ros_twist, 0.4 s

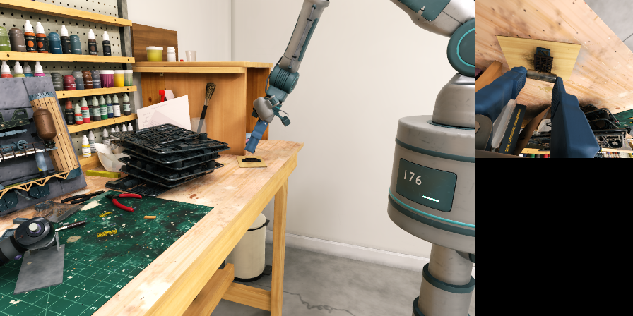R 372 -482 57, 41 -13 -90, 47 88 9, 47. Camera 853 500 316, -39 -88 -26, -91 40 0

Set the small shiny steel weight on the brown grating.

twist: {linear: {x: -0.002, y: 0.002, z: -0.015}, angular: {x: 0.01, y: -0.03, z: 0.00}}
gripper: {position: 0.040}
